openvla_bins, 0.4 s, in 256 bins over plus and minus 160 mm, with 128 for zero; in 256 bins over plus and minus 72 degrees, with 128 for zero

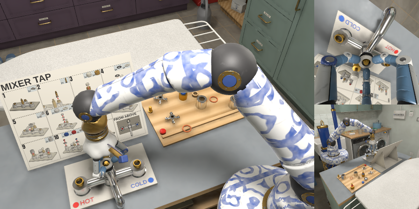R -150 174 859, 2 68 73, -94 26 -21, 30, tips 0 -24 133, 20 11 132, -20 11 133. Base. Camera 853, -3 -68 -73

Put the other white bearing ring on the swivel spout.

129 131 131 128 128 128 28 128 128 128 128 128 128 128 128 128 128 128 128
